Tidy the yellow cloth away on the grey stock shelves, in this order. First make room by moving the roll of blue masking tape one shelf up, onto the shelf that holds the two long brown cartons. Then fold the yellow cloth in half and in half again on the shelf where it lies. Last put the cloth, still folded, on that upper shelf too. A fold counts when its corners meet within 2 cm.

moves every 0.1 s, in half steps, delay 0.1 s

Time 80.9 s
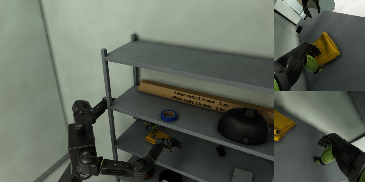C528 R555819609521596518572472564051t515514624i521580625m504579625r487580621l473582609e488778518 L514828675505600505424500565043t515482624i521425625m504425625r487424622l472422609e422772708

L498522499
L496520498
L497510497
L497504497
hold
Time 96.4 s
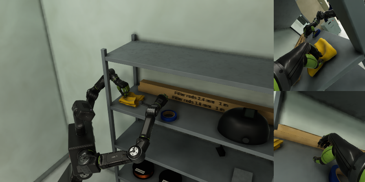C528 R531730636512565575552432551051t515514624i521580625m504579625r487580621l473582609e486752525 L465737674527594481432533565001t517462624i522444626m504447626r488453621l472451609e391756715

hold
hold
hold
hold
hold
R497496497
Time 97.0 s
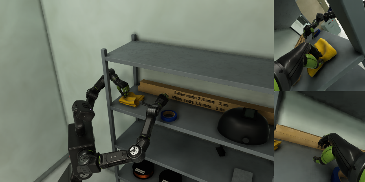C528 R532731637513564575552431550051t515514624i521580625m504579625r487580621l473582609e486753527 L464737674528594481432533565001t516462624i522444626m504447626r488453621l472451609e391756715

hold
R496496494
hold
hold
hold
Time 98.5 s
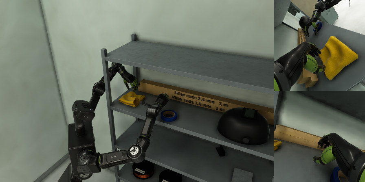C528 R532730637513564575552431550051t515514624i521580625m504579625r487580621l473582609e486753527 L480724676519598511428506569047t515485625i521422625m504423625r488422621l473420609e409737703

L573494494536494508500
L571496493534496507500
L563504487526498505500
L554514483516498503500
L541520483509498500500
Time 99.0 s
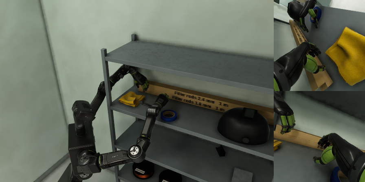C528 R532730637513564575552431550051t515514624i521580625m504579625r487580621l473582609e486753527 L499724675511592539425482564047t515484625i521423625m504423626r488422621l473420609e425726686

L527520484
L511510490
L502502496500500500500
hold
L497498497
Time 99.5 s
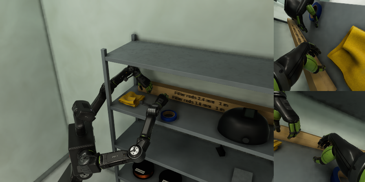C528 R532730637513564575552431550051t515514624i521580625m504579625r487580621l473582609e486753527 L504727673511591541425480563047t515484625i521423625m504423626r488422621l473420609e429727683

hold
hold
L494504495500494500500
L488512492499484502500
L485518489500478504500e490498508
L484520486500474504500e490498507
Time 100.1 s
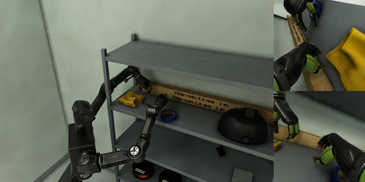C528 R532730637513564575552431550051t515514624i521580625m504579625r487580621l473582609e486753527 L503729673506591541421480557047t515484625i521423625m504423626r488422621l473420609e428727684

L486518487498476504500
L490518489498482504500
L493520490499490502500
L495522496
L498520499
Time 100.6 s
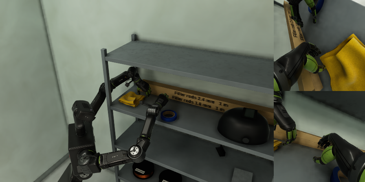C528 R532730637513564575552431550051t515514624i521580625m504579625r487580621l473582609e486753527 L500735670497591541413478544047t515484625i521423625m504423626r488422621l473420609e426728686

L498518499
hold
hold
L497498497
hold
L497498497502500501500
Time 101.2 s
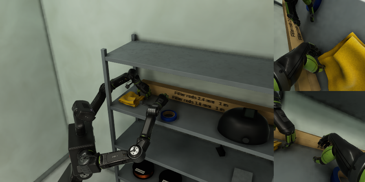C528 R532730637513564575552431550051t515514624i521580625m504579625r487580621l473582609e486753527 L500739670497591541413478544047t515484625i521423625m504423626r488422621l473420609e426730689

L496500498504502506500
L495502497507502510500
L496500498504502506500
hold
L496500498
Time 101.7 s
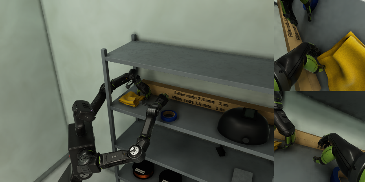C528 R532730637513564575552431550051t515514624i521580625m504579625r487580621l473582609e486753527 L500739670494590544415472544047t515484625i521423625m504423626r488422621l473420609e427729687

hold
hold
Lt500494500i501504500m500505500r500505500l500505500
hold
Li500505500m500505500r500505500l500505500
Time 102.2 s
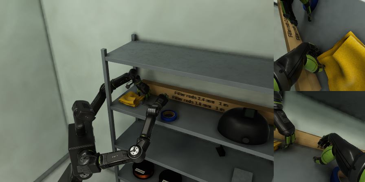C528 R532730637513564575552431550051t515514624i521580625m504579625r487580621l473582609e486753527 L500739670494590544415472544042t515482625i521425625m504425626r488424621l473423609e427729687

Lt500495500i500504500m500505500r500505500l500505500
Lt500495500i500504500m500505500r500505500l500505500
Lt500495500i500504500m500506500r500505500l500505500
Lt500494500i500504500m500506500r500505500l500505500
L499496497t500494500i500504501m500506500r500505500l500505500
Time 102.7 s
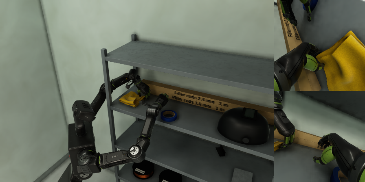C528 R532730637513564575552431550051t515514624i521580625m504579625r487580621l473582609e486753527 L500739671494590544415472544028t515475625i521431625m504433626r488432621l473430609e427729687

L499494497t500494499i500504500m500506499r500505500l500505500
L497486497t500494500i500505500m500506500r500505500l500505500
L495478497t500494500i500507500m500505500r500505500l500505500
L490468498t500495500m500505500r500505500l500505500
L488464497t500493500i500507500m500506500r500505500l500505500
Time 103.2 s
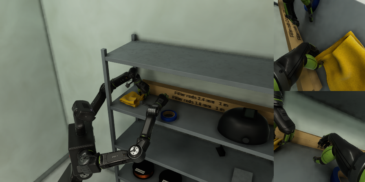C528 R532730637513564575552431550051t515514624i521580625m504579625r487580621l473582609e486753527 L500736671493590544415472544013t515468625i521438626m504442626r488440622l472438609e427728686

L485466495t500493499i500508499m500505500r500505500l500505500
L485472495t500492499i500508499m500506500r500505500l500505500
L490482498t500495499i500509499m500507499r500505500l500505500
L495492497502500501500i499509499m500507499r500505500l500505500
Li499510497m500507498r500505500l500505500
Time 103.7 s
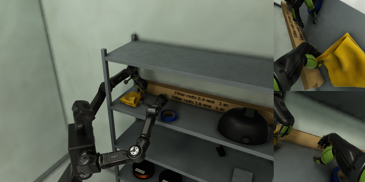C528 R532730637513564575552431550051t515514624i521580625m504579625r487580621l473582609e486753527 L497729670494590544415472544007t514468626i522444627m504448627r488448622l472446609e426725683

Lt501486497i499507498m500504498r500505500
Lt502477494i499509497m501505497
Lt503469490i499512495m501507496l501501500
L501498498502504492500t503470489i498514494
L504500500503508484500t503470489i498515494m501509495
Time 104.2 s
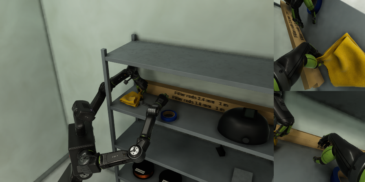C528 R532730637513564575552431550051t515514624i521580625m504579625r487580621l473582609e486753527 L497729670494589544415472545004t515467626i522447627m504449627r488453622l472451609e427724682

L507502503504510478500
L510502502505514474500
L510502502506514472500
L508502502505512474500
L505506498504510482500
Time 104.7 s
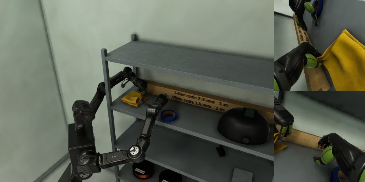C528 R532730637513564575552431550051t515514624i521580625m504579625r487580621l473582609e486753527 L501730671519586548416489553004t514465626i521445627m504448627r488453622l473451609e421729691

L500510496502506490500m501510495
L495512496
L494514495
L492516494
L492516494
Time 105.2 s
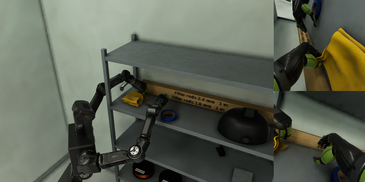C528 R532730637513564575552431550051t515514624i521580625m504579625r487580621l473582609e486753527 L501734671527584548417494556004t514465626i521445627m504447627r488453622l473451609e418733696

L494510495
hold
hold
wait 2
L497486497496502505500
L496476498489502510500
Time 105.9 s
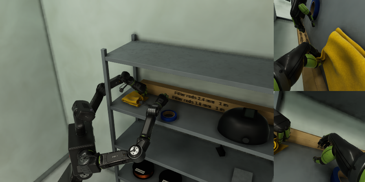C528 R532730637513564575552431550051t515514624i521580625m504579625r487580621l473582609e486753527 L500736671526584548417494556004t514465626i521445627m504447627r488453622l473451609e418734697

L496466498485504517500
L499464497484504521500
L501464498484504521500
L504468502485502517500
L505474503490502513500
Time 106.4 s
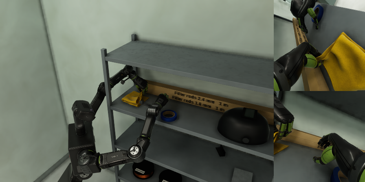C528 R532730637513564575552431550051t515514624i521580625m504579625r487580621l473582609e486753527 L500728671514593535421489560004t515465626i521445627m504447627r488453622l473451609e424729689

L504482502494502508500
L500488500
hold
hold
hold
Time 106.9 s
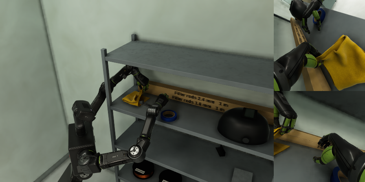C528 R532730637513564575552431550051t515514624i521580625m504579625r487580621l473582609e486753527 L501725671507595530422487562004t515465626i521445627m504448627r488453622l473451609e428726683

hold
L506508501502498501500
L514518504506498501500
L515522505508498502500
L514524504508498502500
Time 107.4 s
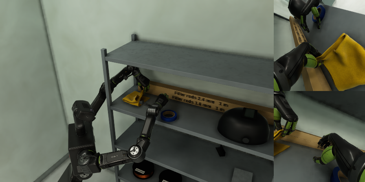C528 R532730637513564575552431550051t515514624i521580625m504579625r487580621l473582609e486753527 L503727672507594533422485560004t515465626i521445627m504448627r488453622l473451609e428726683

L514524504508498502500
L514524504508498502500
L511524501506500501500
L509524500504500500500
L506522501
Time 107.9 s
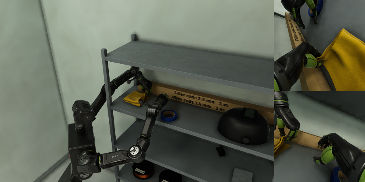C528 R532730637513564575552431550051t515514624i521580625m504579625r487580621l473582609e486753527 L507734674505592539421480558004t515465626i521445627m504448627r488453622l473451609e430729684

L504518502502498501500
L500510500
L497502497500500500500
hold
hold
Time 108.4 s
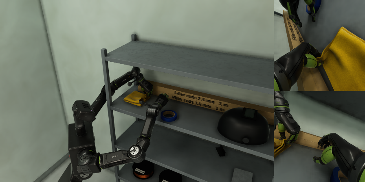C528 R532730637513564575552431550051t515514624i521580625m504579625r487580621l473582609e486753527 L508738674505592540421479557004t515465626i521445627m504448627r488453622l473451609e430731686

L499498497t503473490r500499500
L501496498t502482493i499509496m500503497r499494501l498494501
L511496494498504495500t501499498i500493500m499489500r499485501l498487501
L522496490496506489500t500512499i500486499m500483499r499477500l499480500
L527498490496508489500t500514499i500485499m500487499r500483499l501482499
L525496489496508489500t500514499i500487498m500489499r501490499l501489499
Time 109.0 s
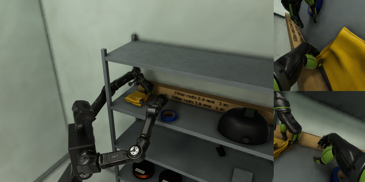C528 R532730637513564575552431550051t515514624i521580625m504579625r487580621l473582609e486753527 L511738674509592538421483559014t515467625i521438627m504438627r487439623l471439610e431732685

L523490489496508489500t500506499i500495499m500495499r501496500l501494499
L519482487497506492500t500501500i500500499m500498500
L510470487i500502500
L497462488
L472462489t500499500
